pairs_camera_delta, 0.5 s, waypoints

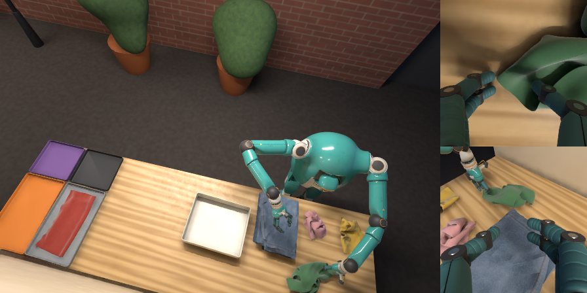R 375 465 1390, 37 89 26, -85 44 -29, 39, tips 0 -29 146, 12 28 147, -12 27 147. L 696 780 1512, -7 54 84, -97 -22 7, 52, tips 0 35 145, 12 -35 147, -12 -34 146. Base. Camera 2483, 5 -48 -87

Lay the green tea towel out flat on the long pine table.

R: grip=+1 thumb thumb_x=+0 thumb_y=+1 thumb_z=-1 index index_x=+0 index_y=-1 index_z=+0 middle middle_x=+0 middle_y=+0 middle_z=+0 | L: position x=-1 y=+4 z=+7 thumb thumb_x=+0 thumb_y=+0 thumb_z=+0 index index_x=+0 index_y=+1 index_z=+0 middle middle_x=+0 middle_y=-1 middle_z=+0 | base forward=+0 left=+0 turn_left=+0.0
